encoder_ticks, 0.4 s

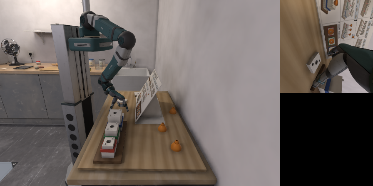R joints 24 103 123 -98 -55, 293 -125 64, 19 -62 -76, 96 29 0, 71, tips 15 -12 123, 15 104 124, 6 43 74. Torso joints 985. Base. Camera 626 -952 528, -21 91 -36, 97 24 2
2323,3217,3443,931,1424,71,15,-12,123,15,104,124,6,43,74,985,0,0,2048

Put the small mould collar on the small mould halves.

2321,3225,3433,934,1425,61,15,-1,124,15,94,125,6,43,74,985,0,0,2048
